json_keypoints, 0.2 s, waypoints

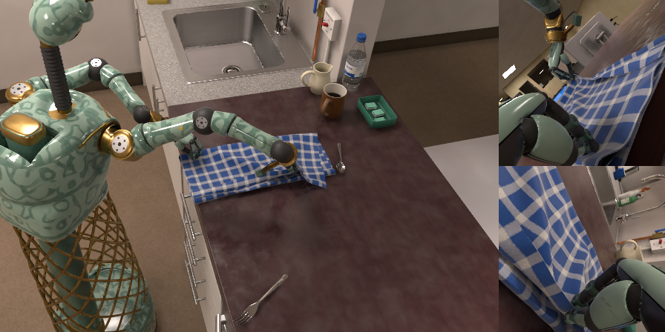R 323 -578 58, 22 -34 -91, 83 55 -1, 0, tips 13 34 105, 18 40 105, 3 39 105. L 254 -287 13, 11 -41 -91, -23 88 -42, 0, tips 11 -42 102, 17 -35 103, 4 -42 105. Camera -709 -927 1173, 63 30 -72, 48 -88 5
{"right": {"points": [296.6, -536.6, 167.2, 314.8, -583.5, 57.8, 331.4, -572.4, 57.7], "thumb": [12.9, 34.1, 105.0], "index": [17.7, 40.2, 104.9], "middle": [3.2, 39.4, 105.3]}, "left": {"points": [240.8, -238.5, 121.6, 252.0, -278.7, 8.6, 256.7, -296.2, 17.0], "thumb": [10.6, -41.7, 101.6], "index": [17.3, -34.8, 102.5], "middle": [3.6, -41.9, 104.7]}}

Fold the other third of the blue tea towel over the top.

{"right": {"points": [295.3, -541.4, 145.5, 313.7, -588.0, 36.0, 330.3, -576.8, 35.9], "thumb": [18.7, 72.7, 80.6], "index": [14.6, 15.3, 89.6], "middle": [4.9, 26.2, 97.1]}, "left": {"points": [240.8, -238.7, 121.2, 252.1, -278.8, 8.2, 256.7, -296.3, 16.7], "thumb": [17.7, -68.8, 82.7], "index": [14.2, -16.7, 90.4], "middle": [4.2, -30.2, 98.0]}}
